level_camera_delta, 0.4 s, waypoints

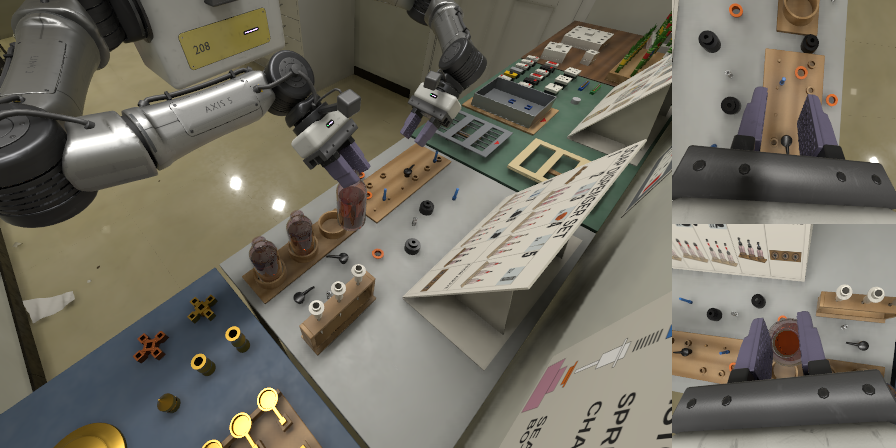R 18 351 394, 60 70 -38, -53 0 -85, 27. L 165 425 596, -54 71 -45, -64 0 77, 32. Base. Camera 608, -3 78 63, 100 3 0

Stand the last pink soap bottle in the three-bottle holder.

R460555565501499500473 L500500500500499500500 B500500500
